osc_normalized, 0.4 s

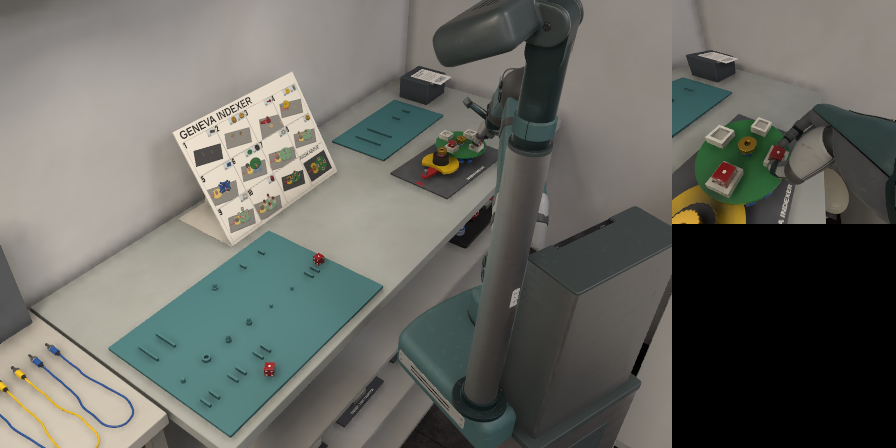R 624 -444 74, 47 14 -87, 27 -96 -1, 13, tips 15 28 124, 16 67 125, 7 45 63. Base. Camera -501 712 960, 68 -42 -60, -52 -85 -1

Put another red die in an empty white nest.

[0.001, 0.000, 0.036, 0.000, 0.000, 0.000, 0.72, 0.003, 0.009, 0.000, 0.000, 0.000, 0.000, 0.000, 0.000, 0.000, 0.000, 0.000, 0.000]
